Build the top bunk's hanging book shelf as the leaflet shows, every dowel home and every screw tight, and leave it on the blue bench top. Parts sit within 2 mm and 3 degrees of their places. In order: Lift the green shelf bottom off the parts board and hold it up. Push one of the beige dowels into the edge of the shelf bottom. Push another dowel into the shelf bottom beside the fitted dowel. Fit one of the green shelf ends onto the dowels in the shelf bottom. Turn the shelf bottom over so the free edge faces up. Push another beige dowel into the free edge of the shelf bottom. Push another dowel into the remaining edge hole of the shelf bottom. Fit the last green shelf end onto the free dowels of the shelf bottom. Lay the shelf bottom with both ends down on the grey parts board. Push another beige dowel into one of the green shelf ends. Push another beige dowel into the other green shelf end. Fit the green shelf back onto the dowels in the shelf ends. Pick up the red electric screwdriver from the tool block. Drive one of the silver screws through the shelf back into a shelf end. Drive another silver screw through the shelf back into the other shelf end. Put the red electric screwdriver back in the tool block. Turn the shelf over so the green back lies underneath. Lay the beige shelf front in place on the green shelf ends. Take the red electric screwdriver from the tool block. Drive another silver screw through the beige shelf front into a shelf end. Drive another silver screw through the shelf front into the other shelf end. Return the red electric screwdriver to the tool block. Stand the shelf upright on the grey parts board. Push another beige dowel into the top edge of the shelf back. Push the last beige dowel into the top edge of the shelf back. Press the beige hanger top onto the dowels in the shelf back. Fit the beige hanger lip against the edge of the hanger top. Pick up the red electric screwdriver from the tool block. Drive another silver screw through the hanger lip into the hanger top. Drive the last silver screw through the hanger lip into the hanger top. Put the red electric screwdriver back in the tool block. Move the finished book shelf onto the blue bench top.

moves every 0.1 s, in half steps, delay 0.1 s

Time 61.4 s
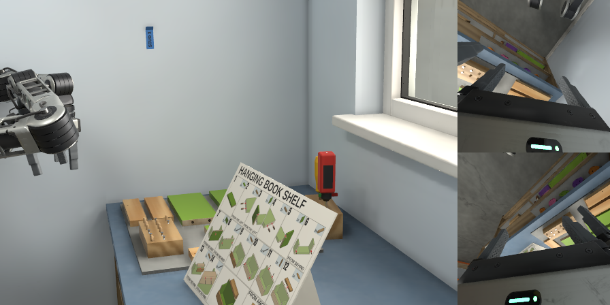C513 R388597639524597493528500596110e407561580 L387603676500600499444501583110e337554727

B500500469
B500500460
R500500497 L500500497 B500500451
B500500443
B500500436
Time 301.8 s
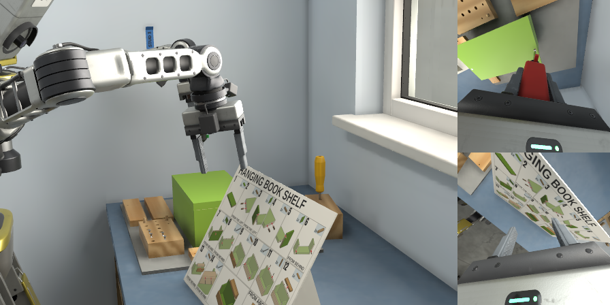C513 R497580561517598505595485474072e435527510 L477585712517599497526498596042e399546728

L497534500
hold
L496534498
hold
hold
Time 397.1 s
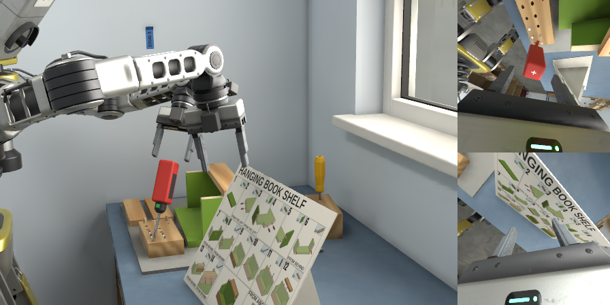C513 R498580565517598505596485476072e438531511 L460596650476583450595511471076e412568711

L488552481
L487556480
L487554480
L489546483
L492536486
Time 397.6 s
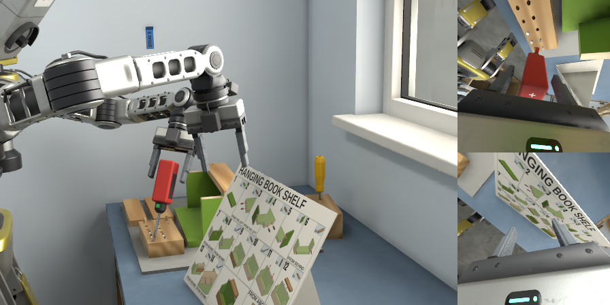C513 R498580565517598505596485476072e438531511 L457610645475583450595511469076e411576710

L495526488
L496518493
L497508497
L499502499499500499460
L500500500499500499460
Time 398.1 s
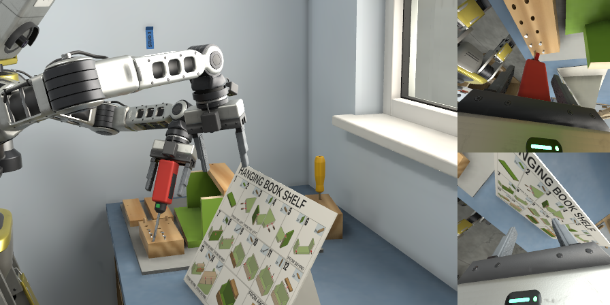C513 R498580565517598505596485476072e438531511 L456615643475583450595510469076e410578709

L500500500500500500460
L500500500500500500460
L500500500500500500490
L500500500500500500490
L500500500500500500490
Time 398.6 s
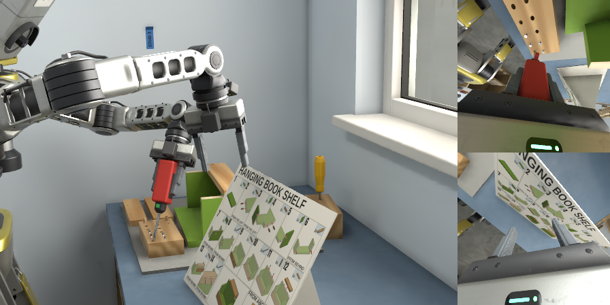C513 R498580565517598505596485476072e438531511 L456615643475583450595510469042e410578709

hold
L500500500503500500500
L496496493509500495500e506486503
L491492484516500491500
L487490480520500487500
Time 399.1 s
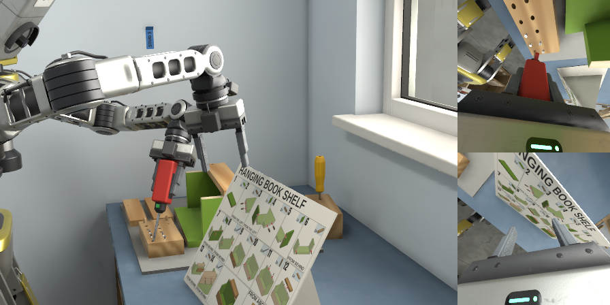C513 R498581565517598505596485475072e438531511 L455615642477585453595509469042e411576709

L485486478522500488500
L488480481517500489500
L492472486514500492500
L493464490509500495500
L495458491507498496500
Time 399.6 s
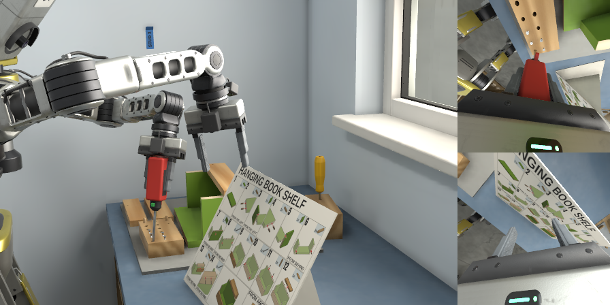C513 R498580565517598505596485475072e438531511 L452610637486594469596505471042e414570708

L496458496506490497500
L494462500504478499500
L493474507504462502500
L493486510504448502500
L492490512506438503500
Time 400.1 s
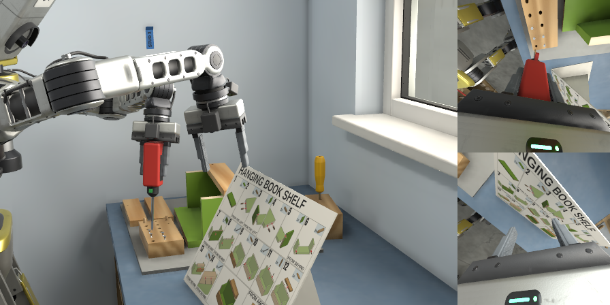C513 R498580565517598505596485476072e438531511 L451601637494596472600504492042e414567710

L491490514506434503500
L489490515507432502500
L489490515507430502500
L489490515506430503500e495484510
L488490516506432503500
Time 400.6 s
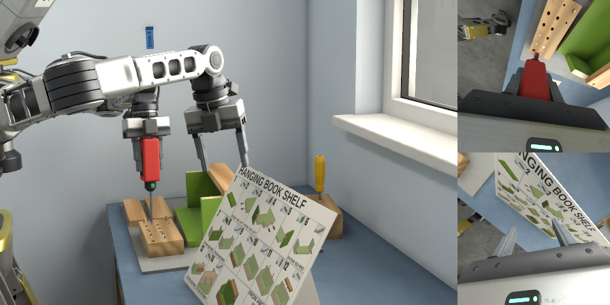C513 R498580565517598505596485476072e438531511 L448599641509597478585504553042e411564714

L488490516507432502500
R500500500 L488492516506434503500
L488492514506440503500
L490494512504450502500
L493508507503466500500
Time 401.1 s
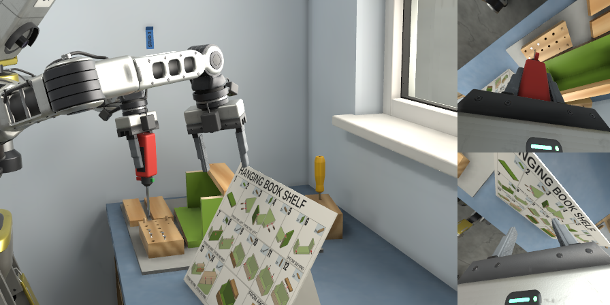C513 R498580565517598505596485475072e438531511 L445597645516598492541501591042e412562714

L497522506501482501500
L499518501500492500500
hold
hold
hold
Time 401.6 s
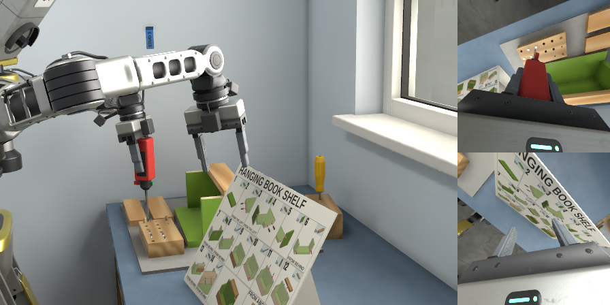C513 R498580565517598505596485476072e438531511 L445600646517598495528500596042e411564714

hold
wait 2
L501512501
L503526503501500501500
L501528501
L500520500
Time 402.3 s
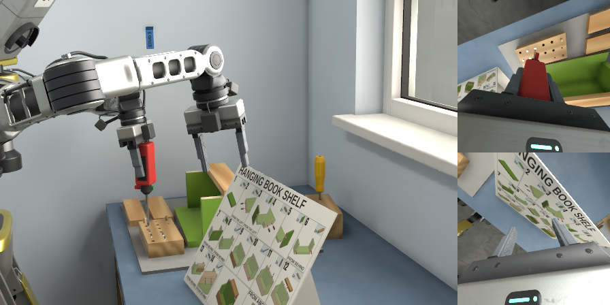C513 R498580565517598505596485476072e438531511 L445605646516599495528500596042e411566714

L500516500
L500514500
L499514501
hold
L499512501501500501500
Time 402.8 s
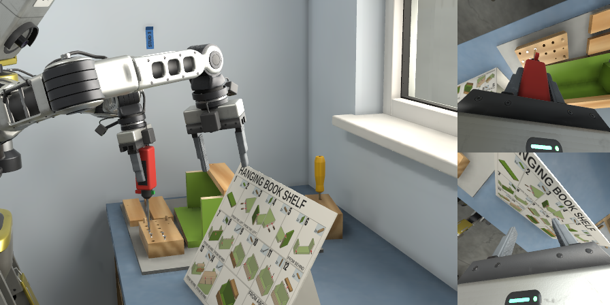C513 R498580565517598505596485476072e438531511 L445607646517598495528500596042e410567714

hold
L499496501
L499484501
L501470501
L500460500
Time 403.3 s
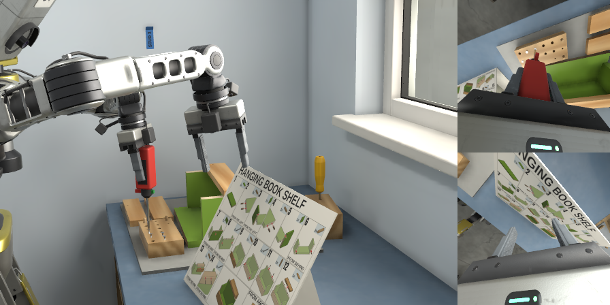C513 R498581565517598505596485475072e438531511 L445604646516599495529500596042e411566714

L499454499
L503450500
L517450501
L535452503e512452495
L559452505e515440489
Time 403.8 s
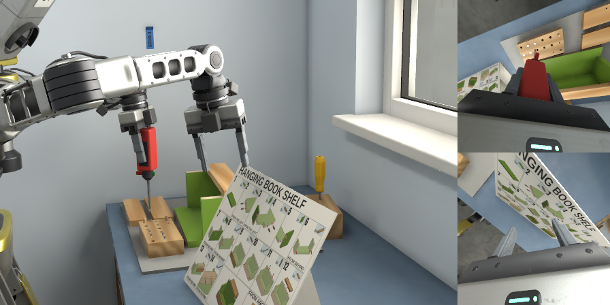C513 R498580565517598505596485475072e438531511 L449592647516599495529500596042e413558713

L579448506e519448480
L587446506
L590444507
L592444508
L590446509
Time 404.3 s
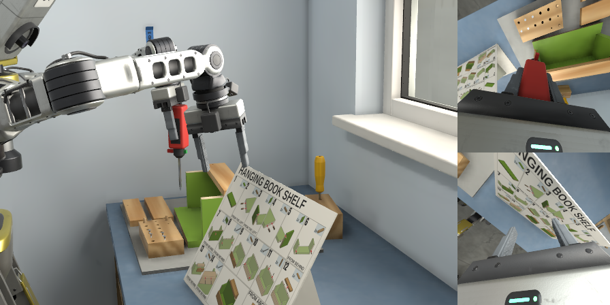C513 R498580565517598505596485476072e438531511 L472578648515599495529500596042e420546704

L589446508
L589446508
L583448508
L575454507503500497500
L555476507
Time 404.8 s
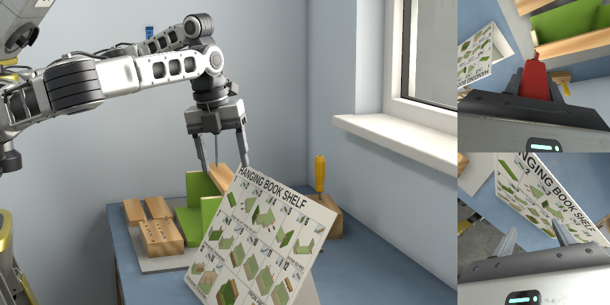C513 R498580565517598505596485476072e438531511 L494564650515599495529501596042e426535684

L532502503
L515512502
hold
hold
L499498501
hold
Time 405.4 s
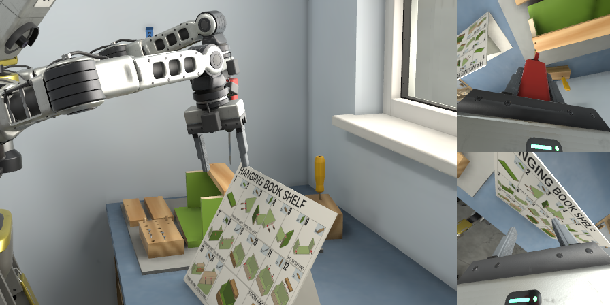C513 R498580565517598505596485476072e438531511 L499565651516599496529499596042e427535679

hold
hold
L480510496
L456524494
L432536494e481534583
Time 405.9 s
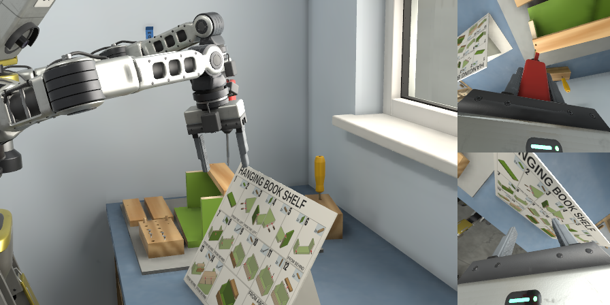C513 R498581565517598505596485475072e438531511 L494568650517599496529499596042e426538686

L418544494497500500500e477536584
L411550492e474542575
L410550491e475542561
L411548489e477538549
L411550489e476532544
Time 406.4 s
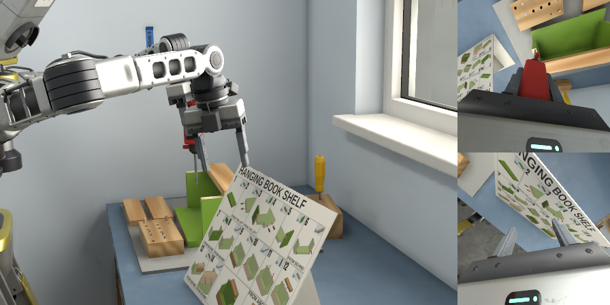C513 R498580565517598505596485476072e438531511 L472581648517598496529499596042e419548704

L411550492499498501500
L411550492
L413548491
L418546491
L445544493
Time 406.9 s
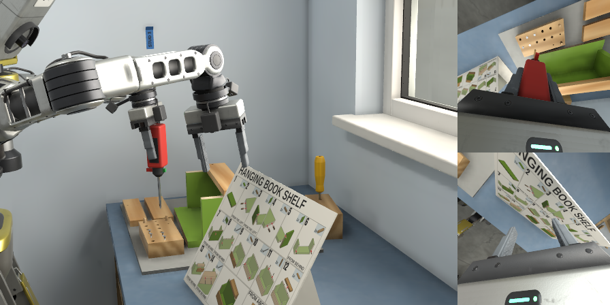C513 R498580565517598505596485475072e438531511 L449595646517598495528499596042e413557713

L472540496
L490524498
L497506500499500501500
hold
hold
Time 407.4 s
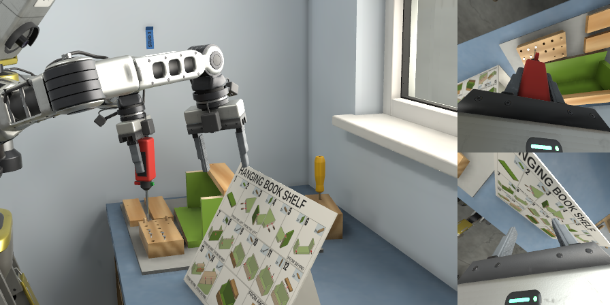C513 R498580565517598505596485476072e438531511 L445600646516599495528501596042e411560715

hold
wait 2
L500512500500502500500
L501524501
L500524503
L499518501501500499500
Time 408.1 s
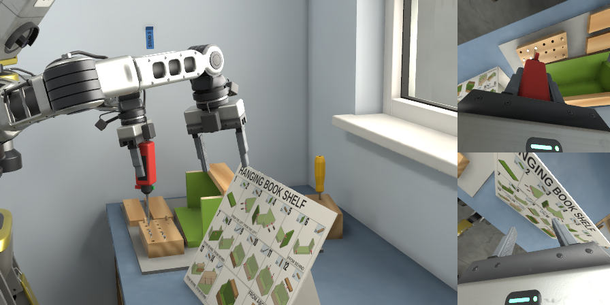C513 R498580565517598505596485476072e438531511 L445604646516599495529501596042e411562715

L500514500
L500512500
L500512500
L500514500
L500514500
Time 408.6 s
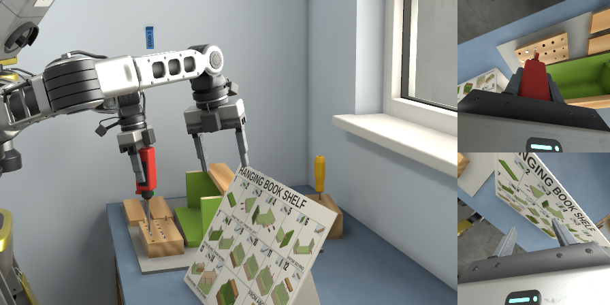C513 R498580565517598505596485476072e438531511 L445607646517598495529500596042e410564715

hold
hold
hold
hold
L500512500
